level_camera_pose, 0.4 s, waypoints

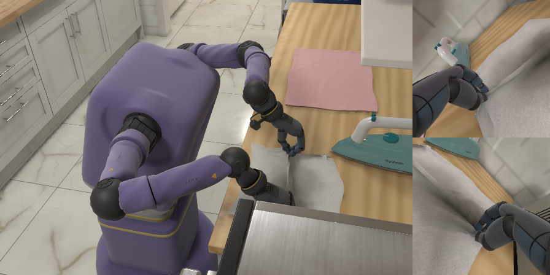R 126 818 742, 1 100 0, 98 -1 -21, 0, tips 18 37 102, 26 49 104, 7 49 104. L 190 792 960, 1 100 0, -98 1 22, 0, tips 18 -38 104, 26 -48 105, 7 -48 105. Camera 1730, -4 61 79, 100 6 0
R532704435501600500598499479000t500500500i500500500m500500500 L548698490501600500402501522000t500500500i500500500m500500500

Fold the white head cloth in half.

R532705435501600501598499478000t501514494i500488495m500494498 Lt503477487i500518490m500508496
